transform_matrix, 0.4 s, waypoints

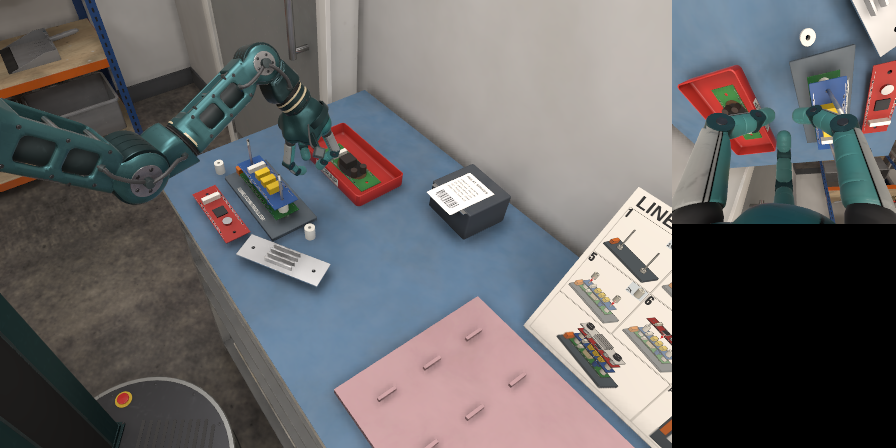R 489 364 128, 2 13 -99, -98 20 0, 25, tips 0 -21 151, 18 10 151, -18 10 150. Base. Camera 544 -406 790, 0 67 -74, 100 -1 -1
matrix: -0.201 -0.979 0.024 0.489 -0.970 0.202 0.134 0.364 -0.136 0.003 -0.991 0.128; gripper: 0.025; thumb: 0.000 -0.021 0.151; index: 0.018 0.010 0.151; middle: -0.018 0.010 0.150
base: 0.000 0.000 0.000

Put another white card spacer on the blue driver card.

matrix: -0.562 -0.827 0.007 0.491 -0.827 0.562 0.027 0.293 -0.026 0.010 -1.000 0.065; gripper: 0.032; thumb: 0.000 -0.024 0.152; index: 0.022 0.012 0.153; middle: -0.021 0.012 0.153
